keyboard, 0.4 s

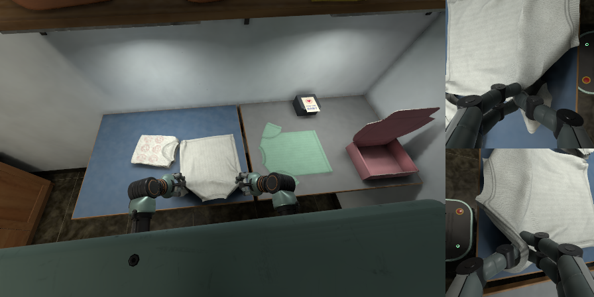R 75 745 243, -47 84 28, -9 -36 93, 0, tips 0 -2 141, 12 7 145, -12 9 145. L -181 747 243, 27 89 37, 9 36 -93, 0, tips 0 3 142, 12 -6 145, -12 -7 145. Base. Camera 1630, 0 87 49, 100 0 0

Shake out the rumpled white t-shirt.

R> f17 s7 k2 L> a3 f16 s6 k1
